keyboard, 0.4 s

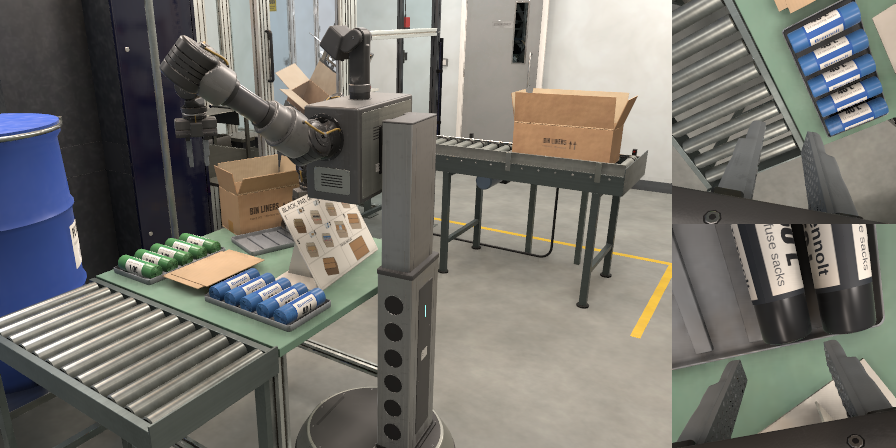R -126 719 2196, -6 99 9, 84 0 54, 62. L -388 364 1624, 0 100 0, 97 0 26, 30. Base. Camera 826, -1 32 95, 100 2 0

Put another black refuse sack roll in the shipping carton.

R> a16 f23 w27
